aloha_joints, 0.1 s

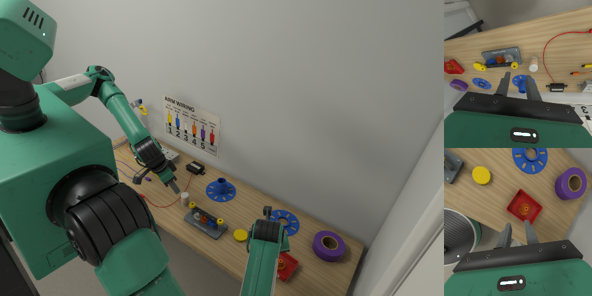R joints 0 46 -12 118 -142 78 -21, 506 -358 135, 41 8 -91, 70 -66 26, 29. L joints 80 32 -113 125 -138 67 -88, 453 61 174, 35 -17 -92, 27 96 -8, 33. Torso joints 791. Base. Camera -59 -610 970, 61 53 -59, 68 -73 5
[1.404, 0.559, -1.971, 2.188, -2.403, 1.172, -1.531, 0.30, -0.001, 0.802, -0.212, 2.057, -2.475, 1.353, -0.368, 0.26, 0.791, 0.000, 0.000, 0.000]

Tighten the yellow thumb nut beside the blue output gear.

[1.403, 0.574, -1.977, 2.201, -2.425, 1.171, -1.532, 0.30, 0.000, 0.802, -0.213, 2.056, -2.476, 1.354, -0.368, 0.26, 0.791, 0.000, 0.000, 0.000]
